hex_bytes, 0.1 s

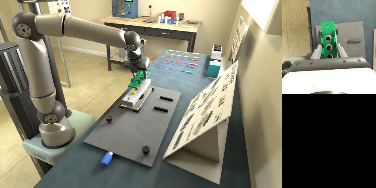R 5 392 791, 19 88 44, 92 0 -38, 50. Camera 529, 1 54 84, 100 -2 0

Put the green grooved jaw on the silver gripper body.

7E87F580581A7E77F09EA
